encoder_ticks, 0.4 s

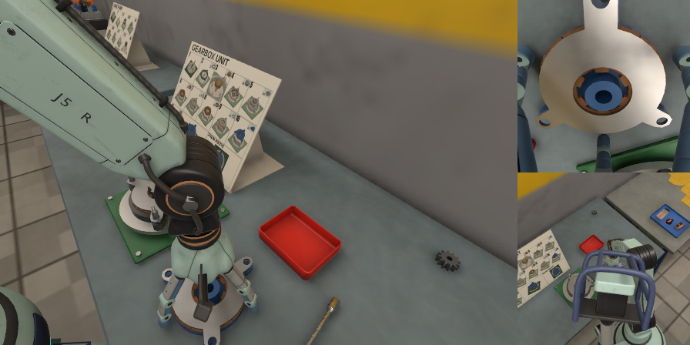R joints 6 10 124 2 36 -149, 357 -38 21, 0 0 -100, -78 63 0, 142, tips 0 -82 147, 70 40 147, -71 40 147. Torso joints 198. Base. Camera 350 -281 465, 28 73 -62, 94 -33 3
2115,2158,3461,2070,2457,358,142,0,-82,147,70,40,147,-71,40,147,198,0,0,2048

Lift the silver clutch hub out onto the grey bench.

2054,2047,3440,2050,2585,441,112,0,-65,146,52,30,146,-54,31,146,198,0,0,2048
